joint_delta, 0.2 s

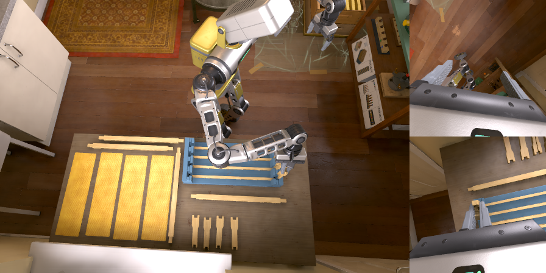R joints 89 49 -81 100 -117 106 105, 505 -309 239, 24 -40 -88, -86 -51 0, 10. L joints 119 85 -104 122 -80 101 -82, 329 360 250, 0 0 -100, 87 -50 0, 110. Torso joints 451. Base. Camera 378 -642 1293, -22 25 -94, 83 55 -5

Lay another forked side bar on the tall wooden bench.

R497517503503495483492490 L500500500501500500501500 B500500500
